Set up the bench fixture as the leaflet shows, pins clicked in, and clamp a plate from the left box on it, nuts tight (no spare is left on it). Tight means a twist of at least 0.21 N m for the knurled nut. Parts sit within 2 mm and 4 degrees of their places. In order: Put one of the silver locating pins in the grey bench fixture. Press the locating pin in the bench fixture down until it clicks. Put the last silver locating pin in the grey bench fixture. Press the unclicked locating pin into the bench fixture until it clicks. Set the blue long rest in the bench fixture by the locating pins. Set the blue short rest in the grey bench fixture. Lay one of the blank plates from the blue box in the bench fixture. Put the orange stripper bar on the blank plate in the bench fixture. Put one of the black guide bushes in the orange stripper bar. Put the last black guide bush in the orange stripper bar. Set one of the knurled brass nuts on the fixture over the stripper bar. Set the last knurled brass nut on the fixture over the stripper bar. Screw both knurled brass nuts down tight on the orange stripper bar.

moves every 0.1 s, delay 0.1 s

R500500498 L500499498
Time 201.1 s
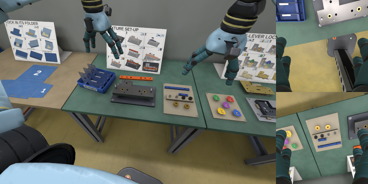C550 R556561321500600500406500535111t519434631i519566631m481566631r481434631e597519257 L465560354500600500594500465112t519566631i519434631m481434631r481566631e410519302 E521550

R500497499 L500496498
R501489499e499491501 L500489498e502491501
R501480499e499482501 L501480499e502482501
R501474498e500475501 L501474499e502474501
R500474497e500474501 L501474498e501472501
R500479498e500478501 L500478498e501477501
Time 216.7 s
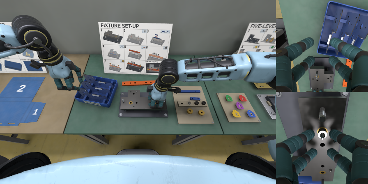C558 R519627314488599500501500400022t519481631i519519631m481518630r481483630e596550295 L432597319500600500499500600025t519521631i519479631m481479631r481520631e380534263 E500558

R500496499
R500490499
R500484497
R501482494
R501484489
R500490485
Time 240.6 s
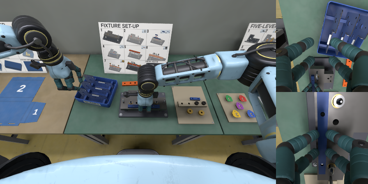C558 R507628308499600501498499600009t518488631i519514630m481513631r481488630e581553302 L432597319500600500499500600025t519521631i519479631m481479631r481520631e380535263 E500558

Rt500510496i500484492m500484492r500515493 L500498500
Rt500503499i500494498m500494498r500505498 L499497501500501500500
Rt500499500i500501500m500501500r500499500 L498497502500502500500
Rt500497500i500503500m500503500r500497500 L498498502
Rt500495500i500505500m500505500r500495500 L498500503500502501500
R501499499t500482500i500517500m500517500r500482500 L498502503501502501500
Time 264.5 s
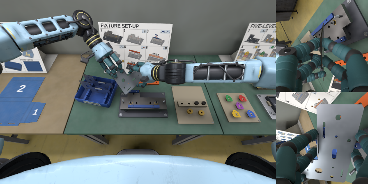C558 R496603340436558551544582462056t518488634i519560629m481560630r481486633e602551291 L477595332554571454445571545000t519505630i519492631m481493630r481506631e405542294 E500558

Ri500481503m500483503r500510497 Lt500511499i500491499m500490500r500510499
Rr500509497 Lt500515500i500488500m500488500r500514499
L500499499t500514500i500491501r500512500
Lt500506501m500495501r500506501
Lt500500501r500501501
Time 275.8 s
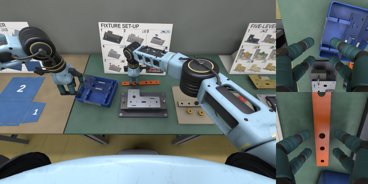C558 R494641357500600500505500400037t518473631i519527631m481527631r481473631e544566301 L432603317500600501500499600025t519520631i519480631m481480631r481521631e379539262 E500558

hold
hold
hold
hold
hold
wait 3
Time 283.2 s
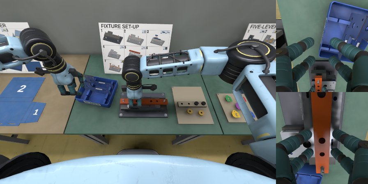C558 R498623314504600500500500400032t518476631i519525631m481524631r481476631e570553305 L432604317500600501500499600025t519520631i519480631m481480631r481521631e379539262 E500558

R546484502501505502500e547489487 Le501500501
R557489503500506503500e556492480
R564492504500507503500e561493473
R566493504500507503500e561496467
R567495504500507503500e557498462
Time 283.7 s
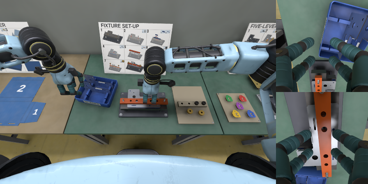C558 R515616315500600501493501400033t518475631i519525631m481524631r481476631e589548299 L432603317500600501500499600025t519520631i519480631m481480631r481521631e379539262 E500558

R567498503500507503500e554500457
R566502503500507503500
R564505503500507503500 L500499499
R564510504500507502500
R564514504500507502500
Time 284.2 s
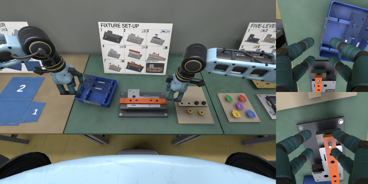C558 R540615317495600502484501401033t518475631i519525631m481524631r481476631e612548281 L432603317500600501500499600025t519520631i519480631m481480631r481521631e379539262 E500558

R564518504501507502500
R563519503501507503500
R557519503501507503500
R549519502500506502500
R535521501500504501500
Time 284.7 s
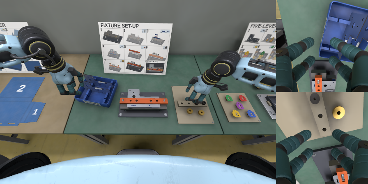C558 R568622320490599503473501404033t518475631i519525631m481524631r481476631e623551262 L432602317500600501500499600025t519520631i519480631m481480631r481521631e378539262 E500558

R522521501
R511515500
hold
R501502499
hold
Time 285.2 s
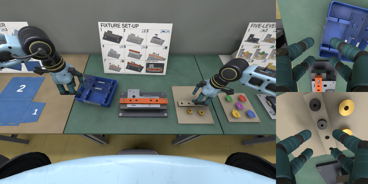C558 R578629321489599503470500405033t518475631i519525631m481524631r481476631e625553257 L432602317500600501500499600025t519520631i519480631m481480631r481521631e378539262 E500558

hold
hold
hold
R498500500
hold
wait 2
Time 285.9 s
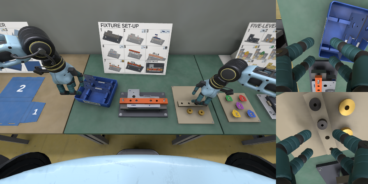C558 R577630321489599504470500405033t518475631i519525631m481524631r481476631e625553258 L432602317500600501500499600025t519520631i519480631m481480631r481521631e378539262 E500558

hold
R499509499e499499504
R499519499e498500507
R499525499
R500524499
R500516499
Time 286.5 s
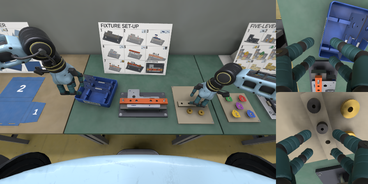C558 R577635321489599504470500405033t518475631i519525631m481524631r481476631e624553260 L432603317500600501500499600025t519520631i519480631m481480631r481521631e378539262 E500558

hold
hold
hold
hold
Rt500511500i500489499m500490500r500511500
Rt500502500i500495499m500496500r500504500
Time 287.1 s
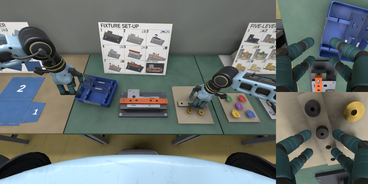C558 R577639321489599504470500405033t518475631i519525631m481524631r481476631e624554261 L432603317500600501500499600025t519520631i519480631m481480631r481521631e378539262 E500558

Rt500503500i500496500
Rt500505500i500495500m500496500r500504500
Rt500505500i500496500
Rt500505500i500495500
Rt500501500i500498500m500499500r500501500
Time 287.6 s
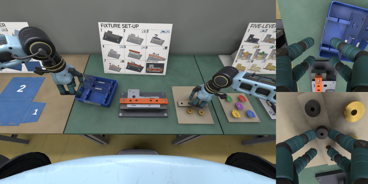C558 R577639321489599504470500405017t518483631i519517631m481516631r481484631e624554261 L432603317500600501500499600025t519520631i519480631m481480631r481521631e378539262 E500558

Rt500504498i500493497m500496498r500504498
Rt500507497i500488495m500491496r500509496
Rt500509497i500486495m500489496r500511496
Ri500487495r500508497
hold
R500495499
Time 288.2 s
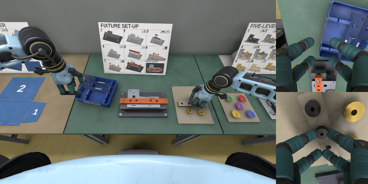C558 R577639321489599504470500405015t518485631i519516631m481507627r481493627e624554261 L432603317500600501500499600025t519520631i519480631m481480631r481521631e378539262 E500558

R500488499t500508497
R499478499
R496470499
R488467498500499500500
R474469497500497500500
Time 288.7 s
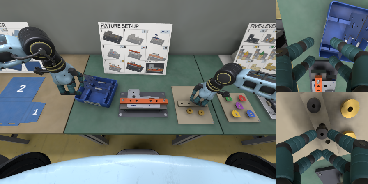C558 R577633321489599504470500405015t518485631i519516631m481507627r481493627e624553259 L432603317500600501500499600025t519520631i519480631m481480631r481521631e378539262 E500558

R459472496500496500500
R445474496500494500500
R437475495499493500500e484493538
R433475494499493501500e478491543 Le500503501
R433476494500493501500
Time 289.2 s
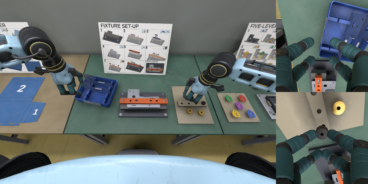C558 R560621320489599503476501403015t518485631i519516631m481507627r481493627e621551267 L432603317500600501500499600025t519520631i519480631m481480631r481521631e378539262 E500558

R433476494500493501500
R433479494500493501500
R433483494500493500500
R433489494500492501500e453492543
R431492494500492501500e448494541
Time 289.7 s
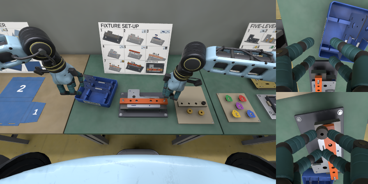C558 R535613317489599502485500401015t518485631i519516631m481507627r481493627e608548286 L432603317500600501500499600025t519520631i519480631m481480631r481521631e378539262 E500558

R431494494500492501500e444496537
R431494493500493501500e440499533
R438499494500493501500e446501525
R448506495501494501500
R463515496
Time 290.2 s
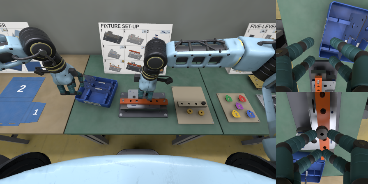C558 R504610315489599500497500400015t518485631i519516631m481507627r481493627e585546301 L432603317500600501500499600025t519520631i519480631m481480631r481521631e379540262 E500558

R477521498501498501500
R489521499
R497514499
hold
hold
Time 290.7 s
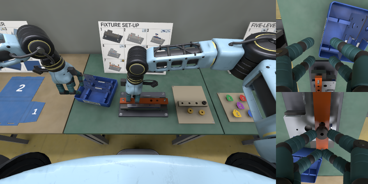C558 R493616314489599500500500400015t518485631i519516631m481507627r481493627e574549304 L432602317500600501500499600025t519520631i519480631m481480631r481521631e379539262 E500558

hold
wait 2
R502500500
hold
R502500499
hold
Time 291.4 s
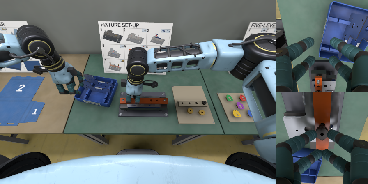C558 R493616314488599500500500400015t518485631i519516631m481507627r481493627e575549304 L432602317500600501500499600025t519520631i519480631m481480631r481521631e379539262 E500558

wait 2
R502500499
R502501499
R502503499
R501504499
R501505499
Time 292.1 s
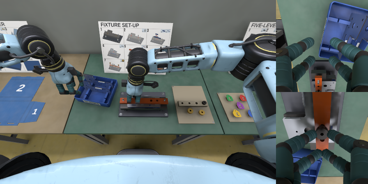C558 R494617314488599500500500400015t518485631i519516631m481507627r481493627e575549304 L432602317500600501500499600025t519520631i519480631m481480631r481521631e379539262 E500558

R501506499
R501506499
R501507499
R501505499
hold
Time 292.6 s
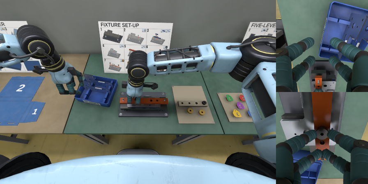C558 R494619314488599500500500400015t518485631i519516631m481507627r481493627e575550304 L432602317500600501500499600025t519520631i519480631m481480631r481521631e379539262 E500558

R501501499
hold
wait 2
Rt500504499i500493498m500499500r500501500
Rt500501500i500501500m500501500r500501500
Rt500498500i500502500m500502500r500498500
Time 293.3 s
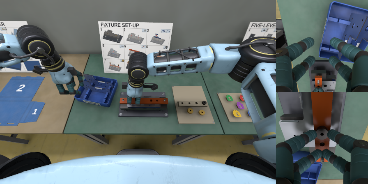C558 R494620314488599500500500400015t518485631i519516631m481507628r481493627e575551304 L432602317500600501500499600025t519520631i519480631m481480631r481521631e379539262 E500558

Rt500496500i500504500m500504500r500496500
Rt500491500i500508500m500511502r500489502
Rm500513503r500487503
Rt500495500i500504500m500512503r500488503
Rt500499500r500492502
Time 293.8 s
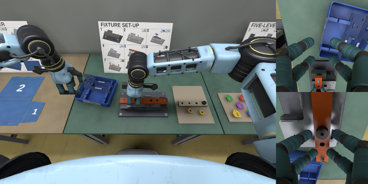C558 R494620314488599500500500400032t518476631i519524631m481518630r481483630e575551304 L432602317500600501500499600025t519520631i519480631m481480631r481521631e379539262 E500558

Rm500505501r500495501
hold
Rr500498500
hold
R503494499m500501500
R506485499
R514479500500501500500
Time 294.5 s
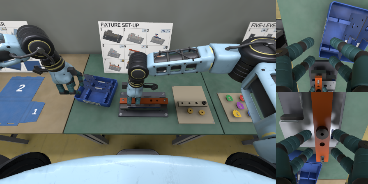C558 R494620314488599500500500400033t518476631i519525631m481524631r481476631e575551304 L432602317500600501500499600025t519520631i519480631m481480631r481521631e379539262 E500558

R524479501500502500500
R537485501500504500500
R551492502500505500500
R561497503500506500500e552495475
R566500503500506500500
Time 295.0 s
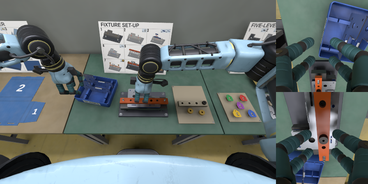C558 R502613314488599501498501400032t518476631i519525631m481524631r481476631e586548300 L432602317500600501500499600025t519520631i519480631m481480631r481521631e379539262 E500558

R567501503499506499500
R567502503499506499500
R568503503499507499500
R568505504500507499500
R568508503500506499500e537504454
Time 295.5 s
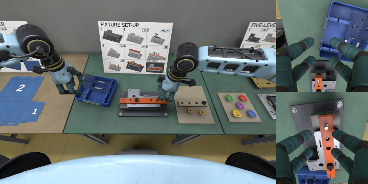C558 R532613317488599502488500401032t518476631i519525631m481524631r481476631e608547285 L432601317500600501500499600025t519520631i519480631m481480631r481521631e378539262 E500558

R567511503500506499500e530503454
R567513503500506499500e527503455
R566514503500507499500
R566514503500507500500
R566514503500506500500
